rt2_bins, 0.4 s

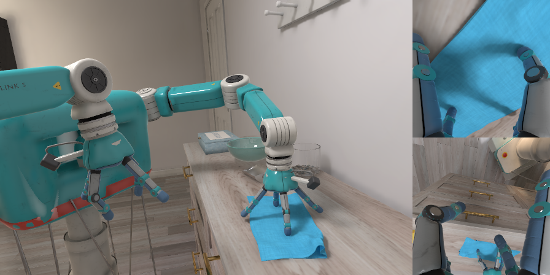R 383 -109 1018, 8 12 -99, -21 97 10, 64, tips 0 -39 123, 95 0 110, 0 39 123, -90 0 114. L 543 223 871, 0 1 -100, 53 -84 0, 126, tips 0 71 123, 94 0 111, 0 -70 123, -93 0 111. Camera 788 -381 1215, -59 78 -20, 80 59 -9

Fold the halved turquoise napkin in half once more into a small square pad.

0 128 128 128 128 128 128 123 128 128 128 128 128 128 128 128 128 128 128 128 131 125 128 127 129 70 3 128 127 128 128 128 128 128 128 128 128 128 128
